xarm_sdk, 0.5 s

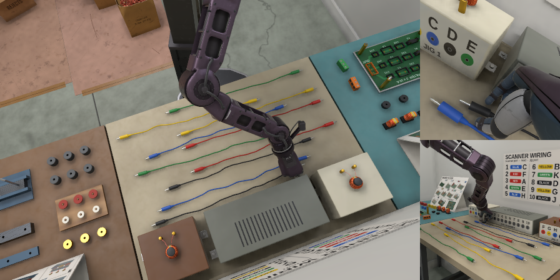R 282 -520 14, 22 13 -97, 40 -92 -3, 12, tips 12 22 104, 13 57 106, 5 38 59, -8 34 54, -18 34 48. Base. Camera 64 -792 965, -7 35 -93, 100 6 -5
arm.set_servo_cartesian([282.3, -519.5, 13.6, -178.2, -14.9, 23.2])
arm.set_gripper_position(130)
arm.move_thumb(12.4, 22.3, 104.4)
arm.move_index(12.7, 56.8, 105.7)
arm.move_middle(5.4, 37.7, 59.3)
arm.move_ring(-8.1, 33.9, 53.6)
arm.move_little(-18.2, 33.6, 47.7)
base.move(0.0, 0.0, 0.0)

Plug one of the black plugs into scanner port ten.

arm.set_servo_cartesian([281.1, -520.2, 10.9, -178.2, -14.9, 23.2])
arm.set_gripper_position(116)
arm.move_thumb(12.6, 21.9, 103.9)
arm.move_index(12.9, 55.7, 105.8)
arm.move_middle(5.4, 36.5, 62.1)
arm.move_ring(-8.1, 33.8, 55.4)
arm.move_little(-18.2, 32.6, 49.5)
